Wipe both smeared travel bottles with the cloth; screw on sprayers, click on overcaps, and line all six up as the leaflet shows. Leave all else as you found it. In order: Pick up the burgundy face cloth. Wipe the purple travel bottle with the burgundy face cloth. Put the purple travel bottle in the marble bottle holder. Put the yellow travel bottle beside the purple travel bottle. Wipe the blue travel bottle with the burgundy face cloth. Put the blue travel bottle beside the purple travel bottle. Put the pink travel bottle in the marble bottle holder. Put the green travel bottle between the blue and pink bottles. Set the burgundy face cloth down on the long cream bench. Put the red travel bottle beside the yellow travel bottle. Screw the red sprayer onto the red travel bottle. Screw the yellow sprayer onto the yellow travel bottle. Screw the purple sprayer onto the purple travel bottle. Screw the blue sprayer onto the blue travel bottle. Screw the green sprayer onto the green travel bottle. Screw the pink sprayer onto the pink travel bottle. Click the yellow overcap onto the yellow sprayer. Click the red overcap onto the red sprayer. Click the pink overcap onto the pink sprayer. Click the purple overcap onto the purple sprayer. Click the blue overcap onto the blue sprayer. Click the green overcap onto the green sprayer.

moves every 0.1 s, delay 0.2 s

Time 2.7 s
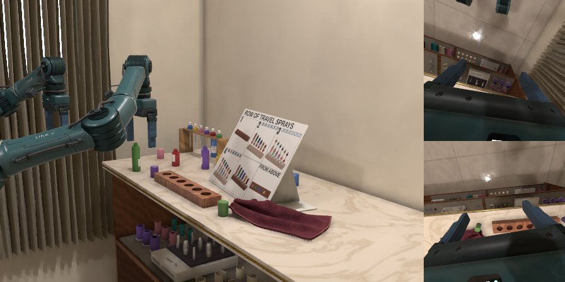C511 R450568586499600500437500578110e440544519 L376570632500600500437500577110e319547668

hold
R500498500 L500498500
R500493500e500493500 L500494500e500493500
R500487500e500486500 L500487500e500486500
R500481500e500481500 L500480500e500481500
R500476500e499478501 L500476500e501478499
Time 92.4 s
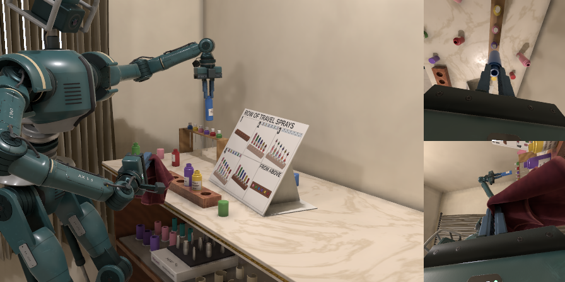C511 R454579596524474594507597525005e384557512 L495554754501600501589499546016e425524763

L481501429498469501500
L481501429498469502500
Re500500500 L481501429498469502500e523497489
L481501429498470501500
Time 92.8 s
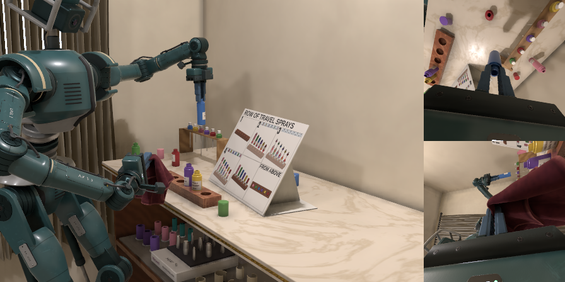C511 R454579596524474594507597525005e384557512 L487554725501600501559498580016e426524762

L480500429498470501500
L480502428498469502500
L481501428498469502500
L481501428499469501500e544492460
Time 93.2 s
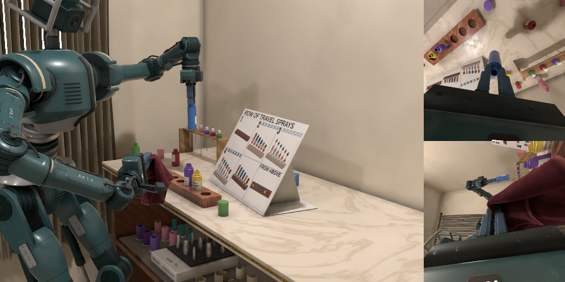C511 R454579596524474594507597525005e384557512 L480554696500600501519499598016e437523756

L480500429499469501500e542489455
L480500429499469501500
L480501428498469501500
L480501429499469501500
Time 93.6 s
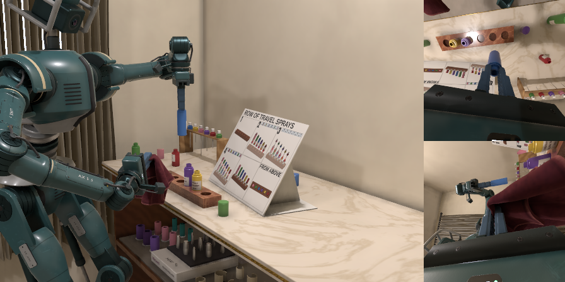C511 R454579596524474594507597525005e384557512 L472554667500600501474499597016e455520740

L480500430499470502500
L481500431499470501500
L484501441499474501500
L487501454499480501500e505490456
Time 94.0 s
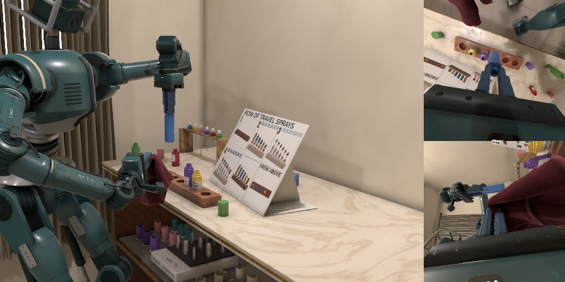C511 R454579596524474594507597525005e384557512 L465554638500600501435499576016e469516714

L492500473499489500500
L497500490499496500500
hold
hold
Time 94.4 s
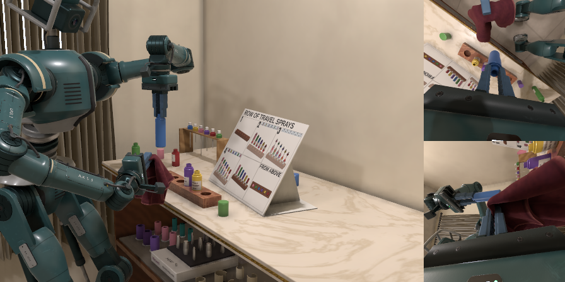C511 R454579596524474594507597525005e384556512 L460554622500600501419500559016e472511695

hold
hold
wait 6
R503496511
R506492523
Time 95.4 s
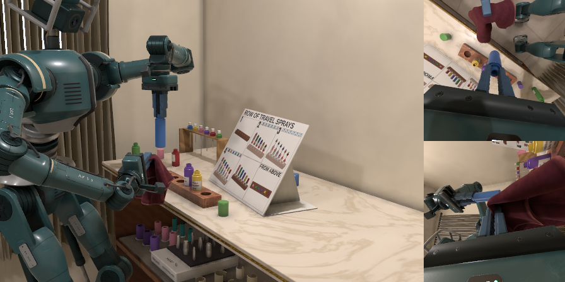C511 R454579596524474594507597525005e384557512 L460554622500600500419500558016e472512695

R509488534
R510489538
R509492535 L500500500500500499500
R507495527 L500501500500502499500
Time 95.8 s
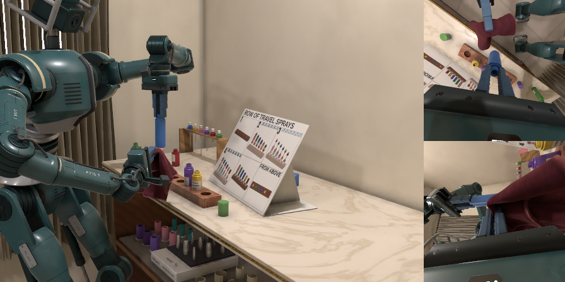C511 R457576607523474594507597525005e387558514 L460554622500600500419500558016e472512695

R504493515 L500505500500510499500
R501489506 L500510500500519500500
R500481501 L500518499500524500500
R499477500 L500523500499525500500
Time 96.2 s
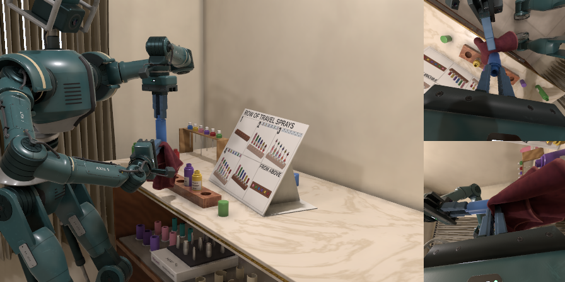C511 R459573616524474594507597525005e393561518 L461555622501600501425500566016e472512695

R500483500 L499516500499525500500
R500494501e502496499 L499505500499525500500
R500510501e503502502 L500490499499526500500
R500521501 L499480499499526500500
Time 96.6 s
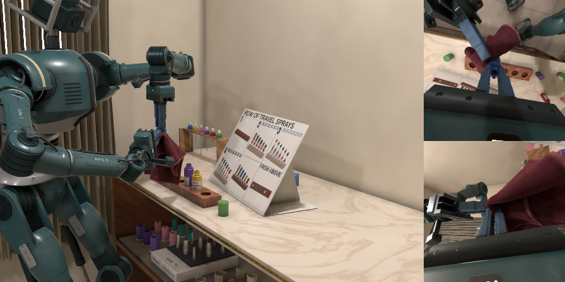C511 R459566616524475594507597525005e393558516 L461562623501600500453500588016e473517696

R500522501 L500478499499525500500
R500515501 L500484500499525499500
R500504501 L500496500499525499500
R500493501 L499507499499525500500
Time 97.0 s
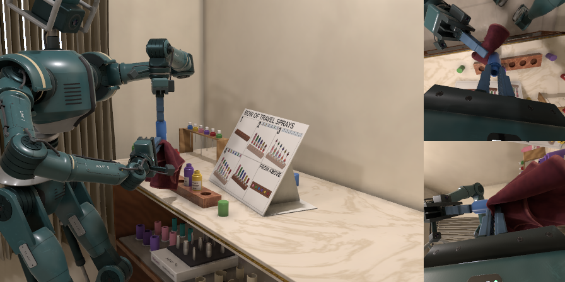C511 R459572616524474594507597525005e393560517 L461555623501600500488500599016e473516695

R500482500 L500517499499525500500e501510502
R500477500 L500522499499525500500e501512503
R500484501 L500516499499525500500e501511503
R500495501 L500505500499525500500e500505501
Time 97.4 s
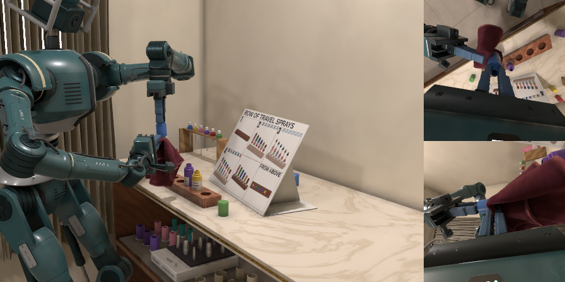C511 R459568616524474594507597525005e393559517 L461559623501600500524500597016e473518695

R500510501 L500490499499525500500
R500520501 L500479499500525500500
R500522501 L500477499500526500500e498480500
R500516501 L499484499499526500500e498482503
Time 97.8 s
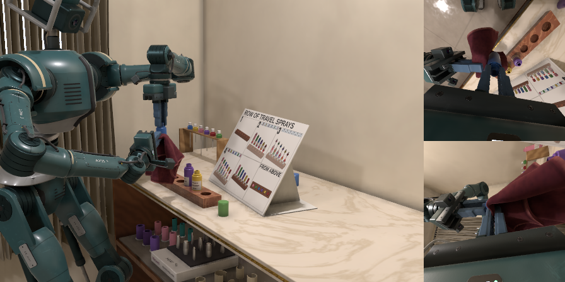C511 R459568616524474594507597525005e393558516 L461560623500600500557500582016e473520696

R500504501 L500496499498525500500e499494503
R500494501 L500507499498525500500
R500483501 L500518499499525500500
R499477500 L500522500500525500500
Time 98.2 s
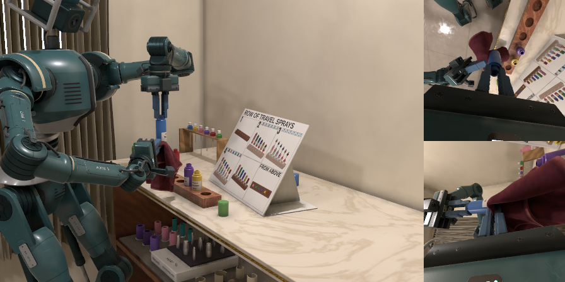C511 R459573616524474594507597525005e393561518 L461555623500600500583500555016e473514696

R500483500 L501516500499525499500
R500495501 L501504500499525499500
R500511501 L500489500500525500500
R500521500 L500479499500525500500
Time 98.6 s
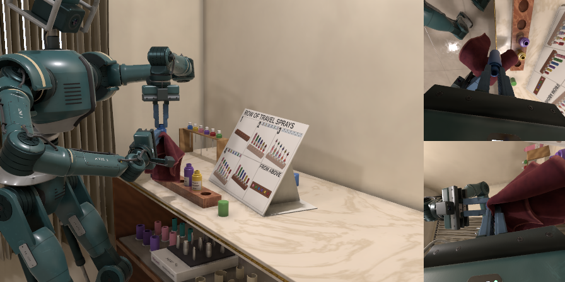C511 R459566616524474594507597525005e393558516 L461562623500600499598500522016e473520697

R500521500 L500479499500525499500e499486499
R500514501 L500486500500525499500e498482502
R500503501 L500497500500525500500e498488501
R500493500 L500508499499525500500
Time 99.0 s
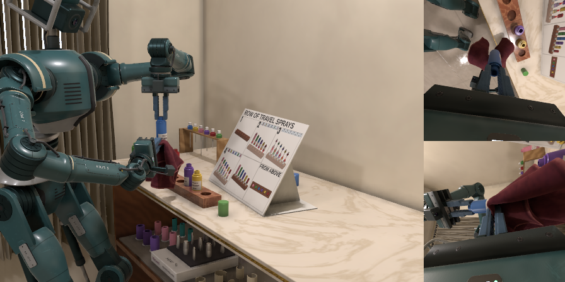C511 R459573616524474594507597525005e393561518 L461555623500600500599500485016e473517696

R501481500 L501518499499525500500
R500476500e501487494 L501522499499525500500
R500483500 L500516500500525500500
R500495500 L500505499499525499500
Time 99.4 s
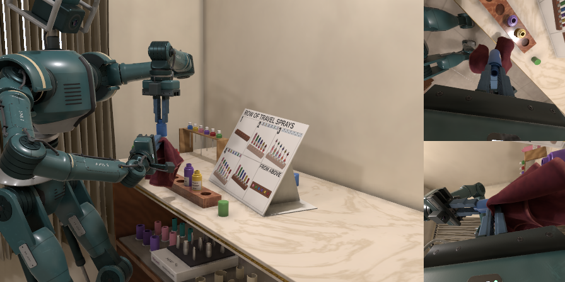C511 R459568616524474594507597525005e393560517 L461559623499600500587501451015e473516696

R500511501 L500489499499524499500
R500521501 L500479499500525500500
R500521501 L500478499500525500500
R500514500 L500485499499525499500e498486499
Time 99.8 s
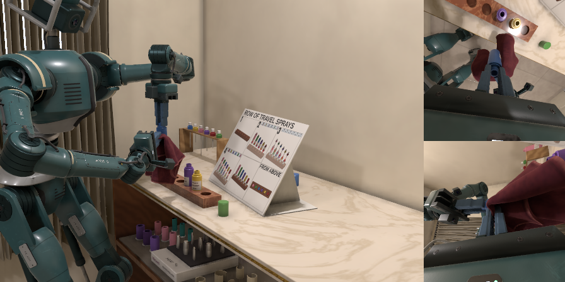C511 R459568616524474594507597525005e393558516 L461559623499600500564500423015e473519696

R500503500 L500497499499525499500e498486503
R500492501 L500507499499525500500
R500481501 L500518499500525500500
R500477501 L500523499499525500500
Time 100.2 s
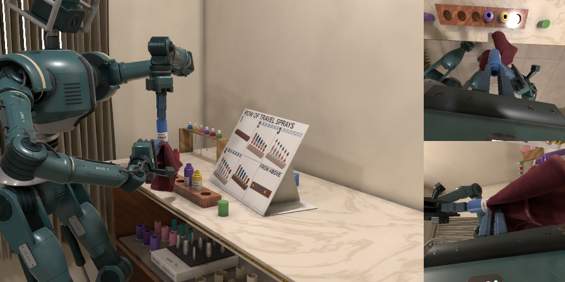C511 R459573616524474594507597525005e393561518 L461555622500600500532501405015e472514696

R500484501 L499516499499525500500
R500494501 L499505499499525500500
R500509501 L500490499499525499500e499493498
R501520501 L500479498499525499500
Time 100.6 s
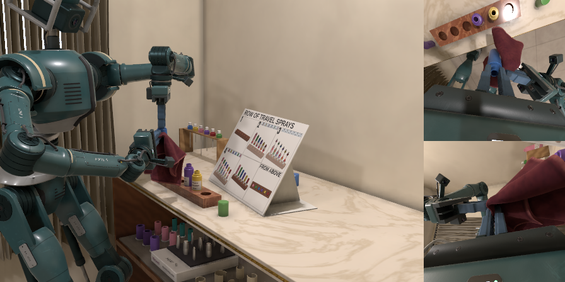C511 R459566616524475594507597525005e393558516 L461562623499600501496501400015e473518696

R500522501 L499478498499526500500
R500515501 L499485498499525500500
R500505501 L500496499498525500500
R500493502 L500506499498525500500
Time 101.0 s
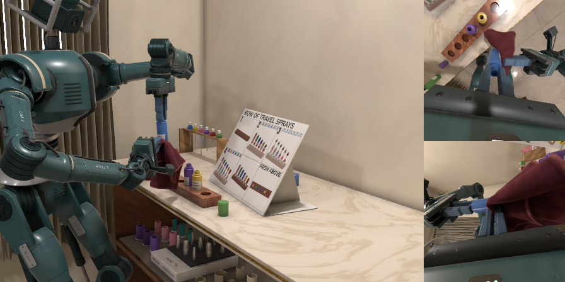C511 R459572616524474594507597525005e393561518 L461556622500600502460501408015e473516695

R500482502 L499517499499525500500
R500477501e502488495 L499522498499525500500
R500484501 L499516498498525500500
R500494502 L499505499498525500500
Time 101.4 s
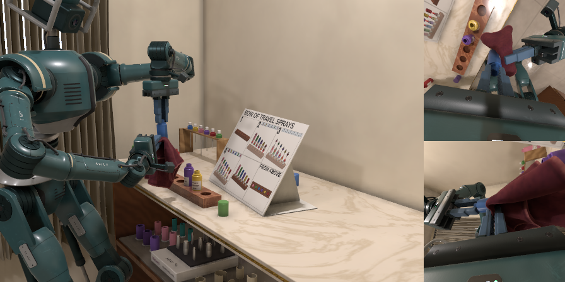C511 R459568616524475594507597525005e393560517 L461559622500600502430502428015e473518694

R500510502 L499490499499525500500
R501520501 L499479498499525500500e499487498
R500522501 L499478498499525500500e498479501
R500516502 L499484499499523500500e498482502
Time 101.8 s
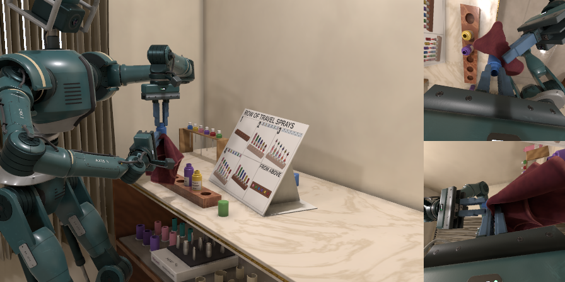C511 R459568616524474594507597525005e393558516 L461560622500600501409501458015e473521694

R500509501 L500491500499515500500e498489501
Le499496501
hold
hold
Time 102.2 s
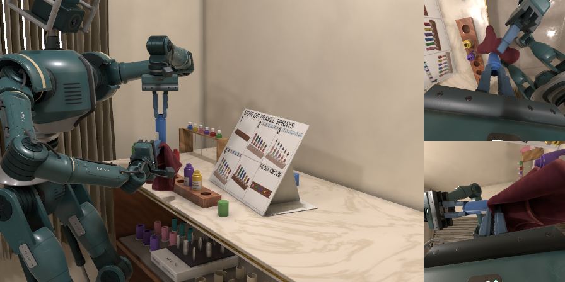C511 R459574616524474594507597525005e393561518 L461554622500600501401500484015e473514694

hold
hold
hold
hold
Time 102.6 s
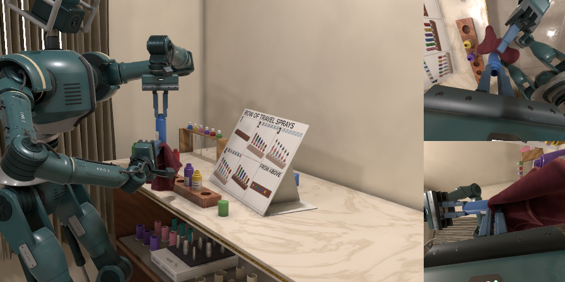C511 R459574616524474594507597525005e393562518 L461554622500600501401500484015e472514694

hold
hold
hold
R497503489 L504492512500498500500
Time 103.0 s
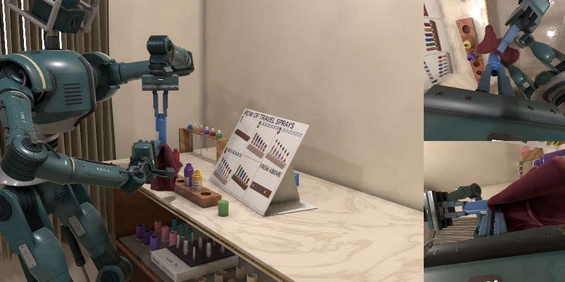C511 R459574616524474594507597525005e393562518 L461554622500600501401500484015e472514695

R494506476 L510487526499494500500
R491508466 L516497542499485499500
R490509464 L520514552499477499500
R491509466 L520532551499472500500
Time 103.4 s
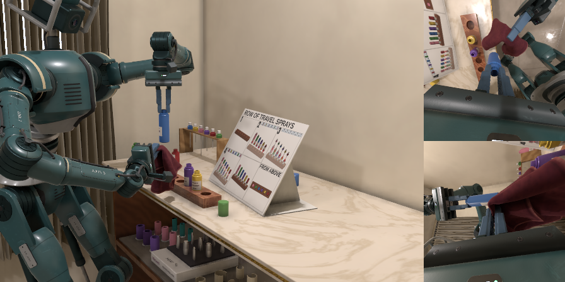C511 R458576610524474594507597525005e391561516 L464551629500600499403500477015e472513700

R493507473e490492493 L518544543498471500500e485522549
R496503485 L513554529498472500500e486524535
Re500497499 L508558519498473499500e489524525
L504554510498477499500
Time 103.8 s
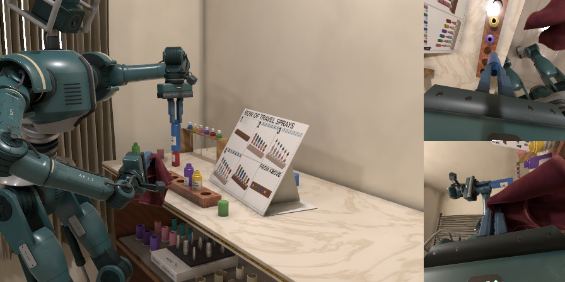C511 R454579597524474594507597525005e384557512 L471565649502600498419500441015e467521722

R500500500 L502542504498482500500
L501523501499490500500
hold
hold
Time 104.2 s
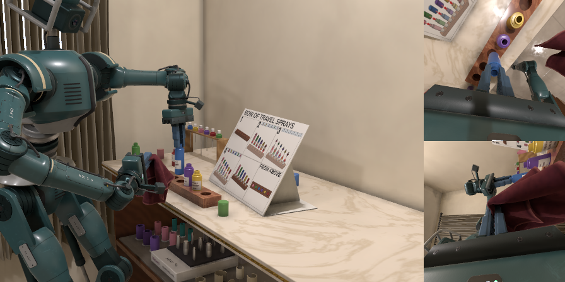C511 R454579596524474594507597525005e384556512 L473586652503600496441499420015e463530730

hold
hold
hold
hold
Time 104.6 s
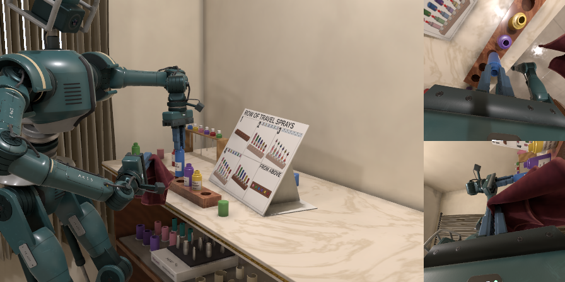C511 R454579596524474594507597525005e384556512 L473586653504600496441499419015e463531730

hold
hold
hold
hold
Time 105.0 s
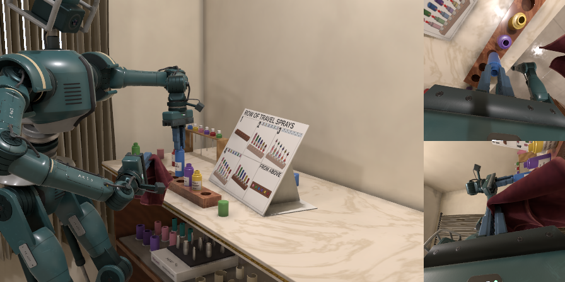C511 R454579596524474594507597525005e384556512 L473586653504600496441499419015e463531730

hold
hold
hold
hold
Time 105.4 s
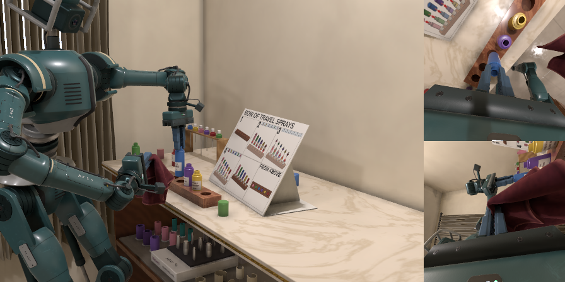C511 R454579596524474594507597525005e384556512 L473586653504600496441499419015e463531730

hold
hold
hold
L502508503
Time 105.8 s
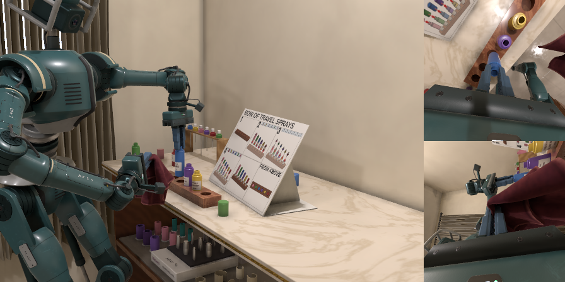C511 R454579596524474594507597525005e384556512 L473586653504600496441499419015e463531730

L503516505
L502519504
L501515501
R500500500 L500514500500499500500
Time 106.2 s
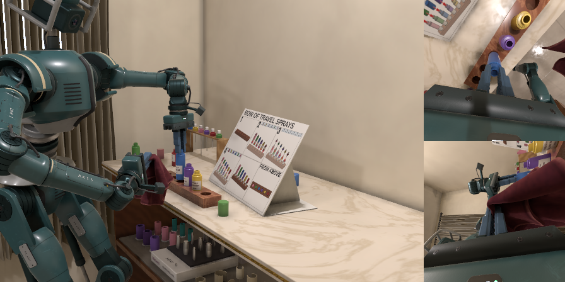C511 R454579596524474594507597525005e384556512 L473590654504600496441499419015e462532731

L500513500
L500509500
hold
hold
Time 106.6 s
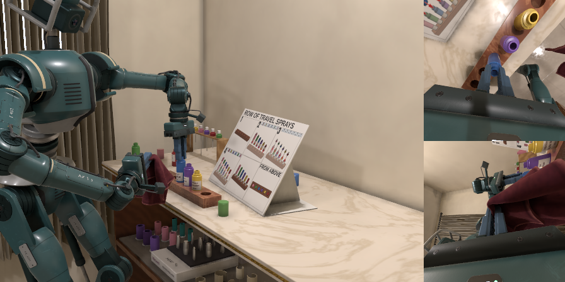C511 R454579596524474594507597525005e384556512 L474596654504600496442499419015e462535731

hold
hold
hold
hold
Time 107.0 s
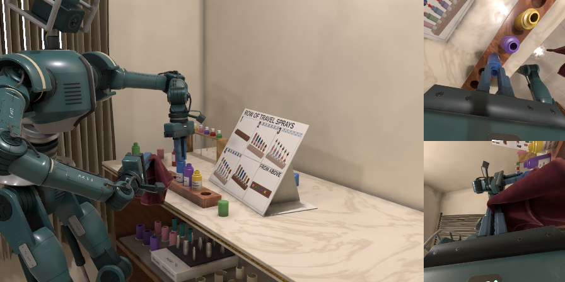C511 R454579596524474594507597525005e384556512 L474596654504600496442499419015e462535731

L500501500500500500517
hold
hold
hold
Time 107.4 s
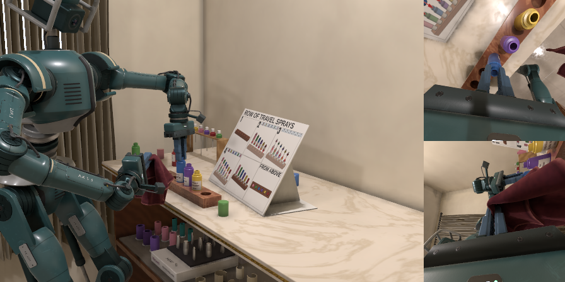C511 R454579596524474594507597525005e384556512 L474596654504600496442499419015e462535731

hold
hold
hold
hold
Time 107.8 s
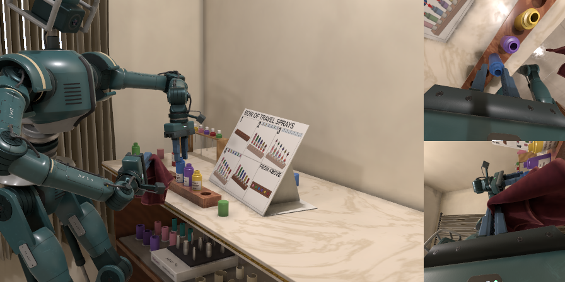C511 R454579596524474594507597525005e384556512 L474596654504600496442499419032e462535731

hold
hold
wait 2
L504485508500495500500
L510471519500488500508
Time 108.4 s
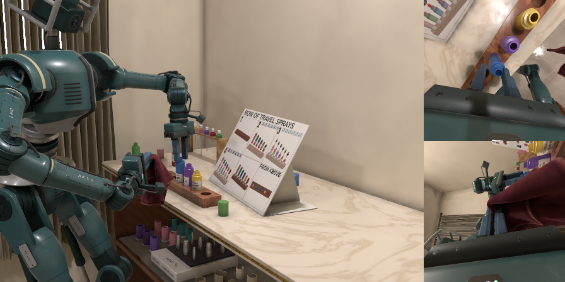C511 R454579596524474594507597525005e384556512 L474596654504600496442499419032e462535731

L518469533499472500500
L524477544497458500500
L528484552496451499500e470490535
L530489555496449499500e470491531
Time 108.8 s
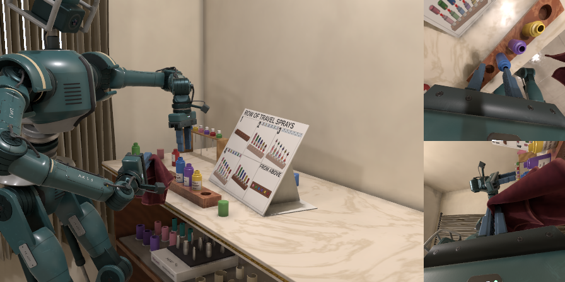C511 R454579596524474594507597525005e384556512 L477587661505600496459499409040e458532737

L530494555496449499500e471494527
L530498554495450499500e473497522
L530499555494450499500
L530499555494450499500
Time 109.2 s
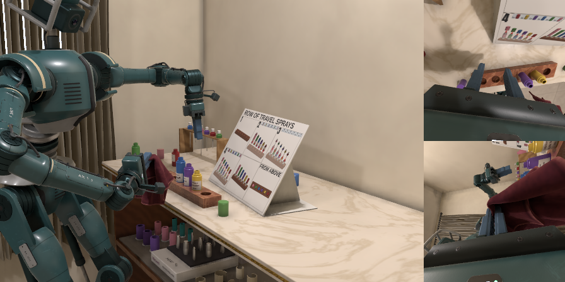C511 R454579596524474594507597525005e384556512 L489582683510599496530493405040e445528750

L529499555493450499500
L530499555493450499500
L530499555492450499500
L530499554491451499500
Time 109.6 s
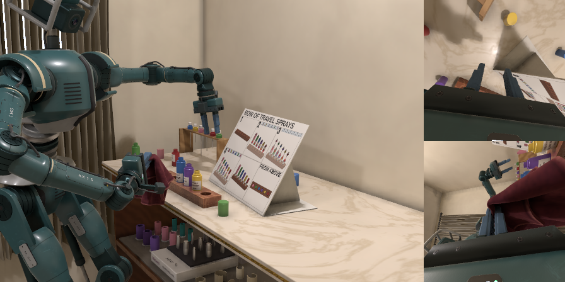C511 R454579596524474594507597525005e384556512 L502582707515599496586485451040e436528757

L530499554490451499500
L530500555490451499500
L530500555490451498500
L529501554489451498500
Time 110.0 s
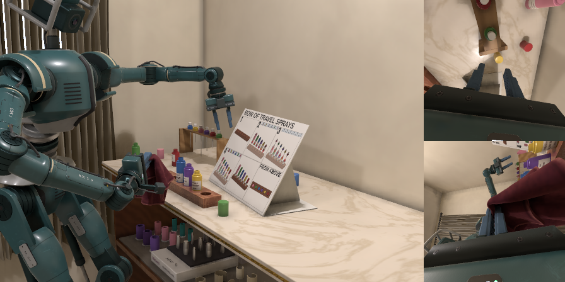C511 R454579596524474594507597525005e384556512 L514582730519598496596483522040e433528759

Re501500500 L529503554488451498500e517500490
L529505552488452499500e523499485
L526508545489458499500e525504481
L519513533491467499500e523506482
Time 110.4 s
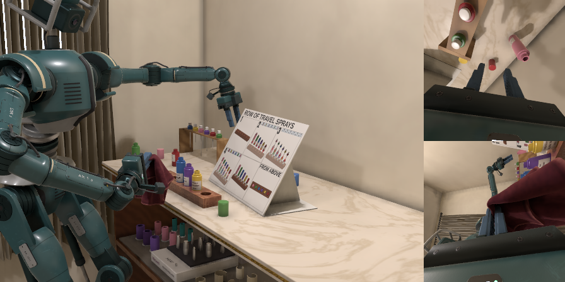C511 R454579596524474594507597525005e384556512 L526582753524597496556489582040e438528756

L511511519495480499500
hold
hold
hold
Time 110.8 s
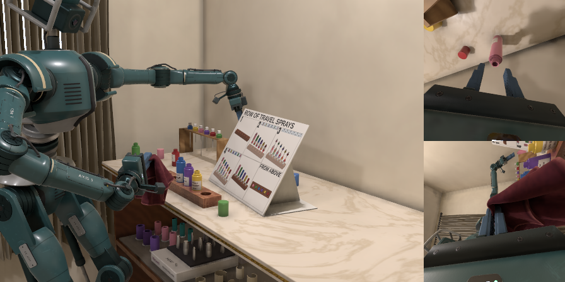C511 R454579596524474594507597525005e384556512 L534586768527596496510501599040e447530749

hold
hold
hold
hold
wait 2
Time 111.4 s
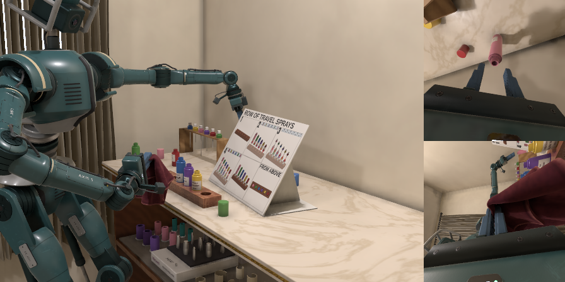C511 R454579596524474594507597525005e384556512 L534586768527596497510500599040e447530749

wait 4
L501508500
L502516500
L501519499
L500514500
L500507500
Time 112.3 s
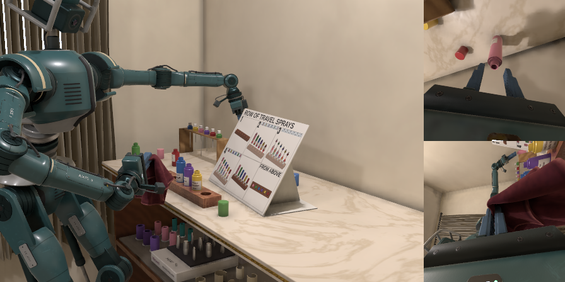C511 R454579596524474594507597525005e384556512 L535590768527596497510500599040e447531748

hold
hold
L500500500500500500460
hold
